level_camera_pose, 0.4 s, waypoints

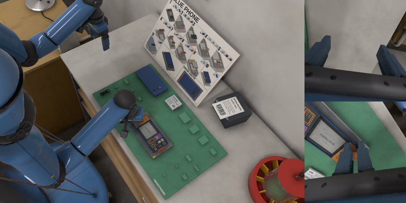R -17 1018 486, 12 99 9, -99 12 -3, 14. L -181 937 854, 1 100 1, -63 0 78, 94. Base. Camera 1069, 5 86 50, 100 -6 0
R496754371512599509401512497014 L455734463501600501437500578094 B500500500

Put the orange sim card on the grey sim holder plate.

R505754359504600503417502556011
